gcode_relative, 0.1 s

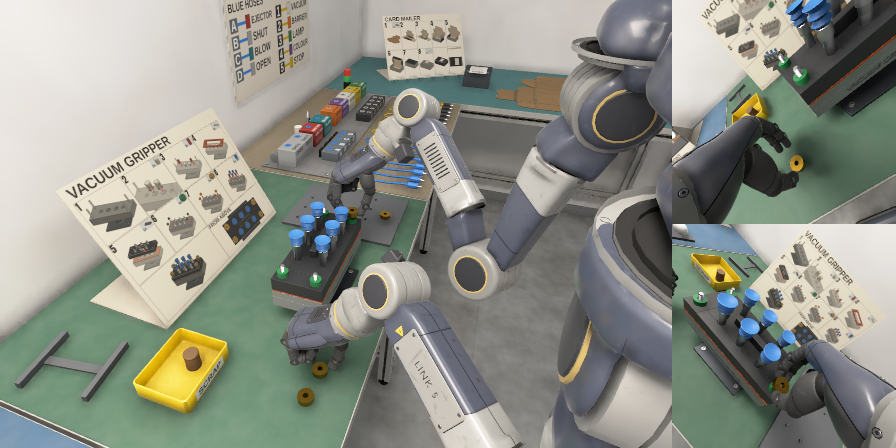R 451 -276 938, 0 0 -100, 93 35 0, 18, tips 15 27 124, 24 59 125, 6 62 125, -10 40 62, -21 40 56. L 390 14 845, 0 0 -100, -100 0 0, 37, tips 15 -21 125, 24 -73 126, 6 -73 126, -10 -40 66, -22 -39 59. Base. Camera 194 401 1411, 32 -75 -57, -92 -40 0

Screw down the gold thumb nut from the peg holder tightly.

T1 G91 G1 X0.0 Y0.0 Z0.0 A-0.4 B-0.2 C-11.4 S2.9
T1 M100 (thumb) 0.5 2.2 -1.3
T1 M100 (index) 0.1 -1.2 -1.1
T1 M100 (middle) -0.2 -0.8 -0.9
T1 M100 (ring) 0.0 0.1 -1.7
T1 M100 (little) -0.4 -0.2 -1.7
T2 G91 G1 X0.0 Y0.0 Z0.0 A0.0 B0.0 C0.0 S37.1
